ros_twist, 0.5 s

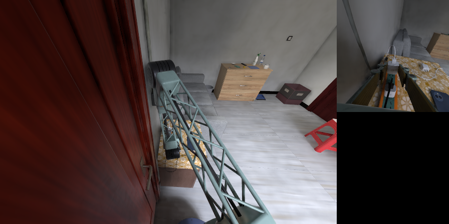R 761 197 849, 90 4 -43, 4 -100 0, 41. Base. Camera 65 210 1644, 77 0 -63, 0 -100 0

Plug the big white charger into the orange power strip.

twist: {linear: {x: 0.000, y: 0.000, z: -0.005}, angular: {x: 0.00, y: 0.00, z: 0.00}}
gripper: {position: 0.032}
cmd_vel: {linear: {x: 0.000, y: 0.000}, angular: {z: 0.000}}
